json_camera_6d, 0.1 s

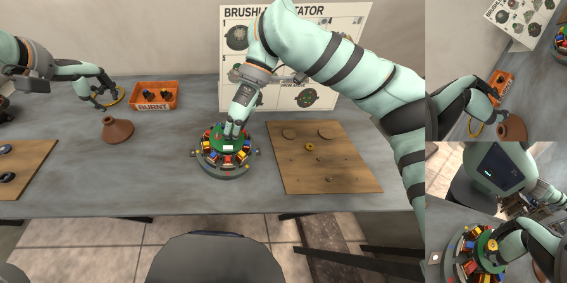R 61 -24 353, 2 55 84, -61 67 -42, 21, tips 13 22 104, 20 54 106, 5 55 105. L -249 -96 341, 2 55 84, -32 80 -51, 16, tips 13 -19 104, 13 -59 105, 6 -36 62. Base. Head 3 41. Camera 1231, -1 -54 -84
{"right": {"position": [0.061, -0.024, 0.353], "rotation": [0.789, 0.509, -0.346, -0.615, 0.666, -0.422], "gripper": 0.021, "thumb": [0.013, 0.022, 0.104], "index": [0.020, 0.054, 0.106], "middle": [0.005, 0.055, 0.105]}, "left": {"position": [-0.249, -0.096, 0.341], "rotation": [0.949, 0.257, -0.185, -0.316, 0.798, -0.513], "gripper": 0.016, "thumb": [0.013, -0.019, 0.104], "index": [0.013, -0.059, 0.105], "middle": [0.006, -0.036, 0.062]}, "base": [0.000, 0.000, 0.000], "head": [0.059, 0.721]}

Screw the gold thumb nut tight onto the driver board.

{"right": {"position": [0.061, -0.024, 0.353], "rotation": [0.682, 0.606, -0.409, -0.731, 0.577, -0.363], "gripper": 0.004, "thumb": [0.014, 0.037, 0.099], "index": [0.019, 0.047, 0.103], "middle": [0.005, 0.049, 0.103]}, "left": {"position": [-0.249, -0.096, 0.341], "rotation": [0.949, 0.258, -0.184, -0.316, 0.798, -0.513], "gripper": 0.016, "thumb": [0.014, -0.019, 0.104], "index": [0.013, -0.059, 0.105], "middle": [0.005, -0.037, 0.062]}, "base": [0.000, 0.000, 0.000], "head": [0.059, 0.722]}
